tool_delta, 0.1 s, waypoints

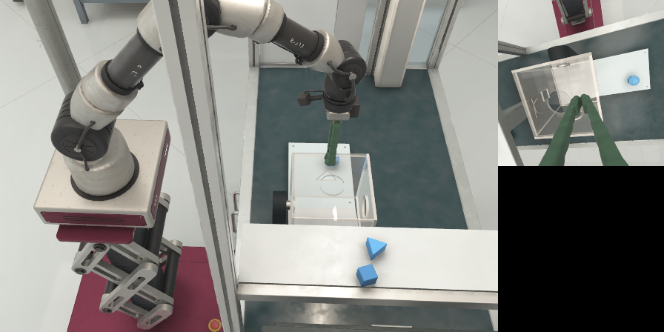R 165 917 723, -1 99 -13, 4 14 99, 0. Camera 1232, -3 79 61, 100 3 0

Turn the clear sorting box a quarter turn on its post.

R499502504500499500501
